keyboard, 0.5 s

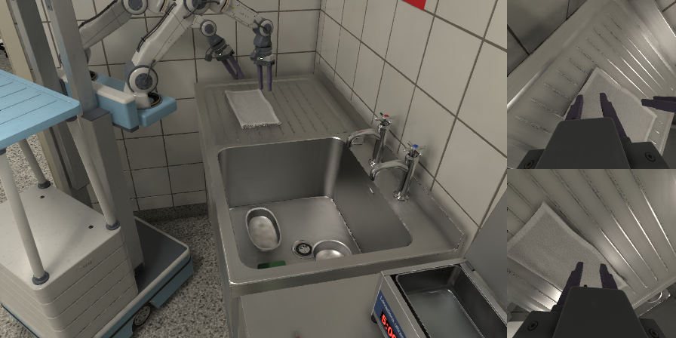R 54 702 1540, 6 100 -7, 81 -9 -57, 32. L -63 705 1664, 51 86 1, 71 -41 -56, 31. Camera 1690, 0 59 81, 100 -1 0

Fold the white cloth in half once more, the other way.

R> a9 r2 w62 k1 e19 l2 z3 L> a27 r3 s2 i7 e17 j1
